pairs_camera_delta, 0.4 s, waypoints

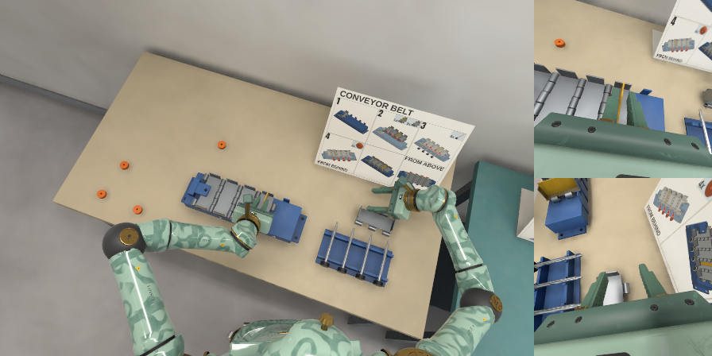R 348 72 1201, -67 4 75, 34 -87 35, 55. L -16 75 1152, 26 -43 86, 94 31 -13, 15. Base. Camera 1219, 0 -38 -93

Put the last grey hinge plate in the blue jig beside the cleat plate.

R: position x=+71 y=+68 z=-20 rotation rx=+0.4 ry=+1.1 rz=+2.2 | L: position x=+0 y=+0 z=+0 rotation rx=+0.0 ry=+0.1 rz=-0.1 | base forward=+0 left=+0 turn_left=+0.0
